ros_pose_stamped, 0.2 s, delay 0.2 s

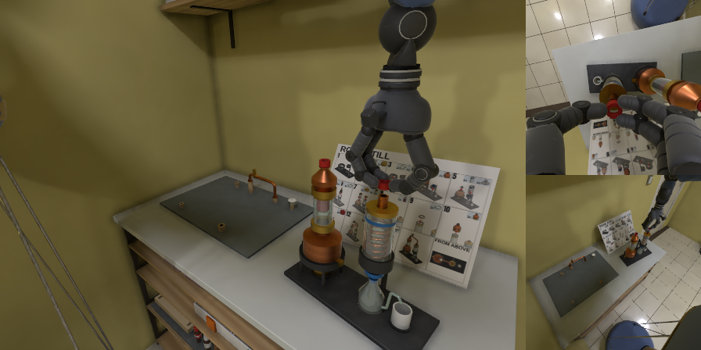R 593 -606 306, 1 1 -100, 26 96 1, 13, tips 0 -20 158, 15 16 160, -15 15 160. Base. Camera 102 -747 535, 68 62 -38, 65 -75 -5
pose: {position: {x: 0.5934, y: -0.6061, z: 0.3059}, orientation: {x: 0.133, y: 0.991, z: 0.004, w: 0.004}}
gripper: {position: 0.0128}
thumb: {thumb_x: 0.0000, thumb_y: -0.0203, thumb_z: 0.1581}
index: {index_x: 0.0152, index_y: 0.0155, index_z: 0.1597}
middle: {middle_x: -0.0152, middle_y: 0.0145, middle_z: 0.1598}
base: {forward: 0.0000, left: 0.0000, turn_left: 0.000}

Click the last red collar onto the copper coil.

pose: {position: {x: 0.5959, y: -0.6064, z: 0.2976}, orientation: {x: 0.133, y: 0.991, z: 0.011, w: 0.005}}
gripper: {position: 0.0000}
thumb: {thumb_x: 0.0000, thumb_y: -0.0178, thumb_z: 0.1568}
index: {index_x: 0.0152, index_y: 0.0129, index_z: 0.1586}
middle: {middle_x: -0.0152, middle_y: 0.0119, middle_z: 0.1585}
